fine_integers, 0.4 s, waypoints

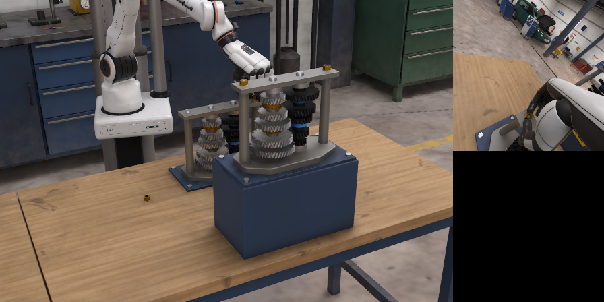R 583 428 1020, 0 0 -100, 62 79 0, 6, tips 24 46 154, 25 84 157, 9 62 105, -14 57 94, -30 55 84. Base. Camera 2315 79 1676, -90 13 -43, 16 99 -2
58317,42795,102013,10244,29655,44,557,2420,4631,15445,2520,8428,15717,920,6206,10540,-1421,5744,9355,-2977,5507,8447,0,0,0

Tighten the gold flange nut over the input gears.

58382,42855,101909,10259,29702,119,243,2420,4831,15345,2520,8228,15517,927,6193,9796,-1418,5744,8687,-2971,5665,7880,-13,0,0
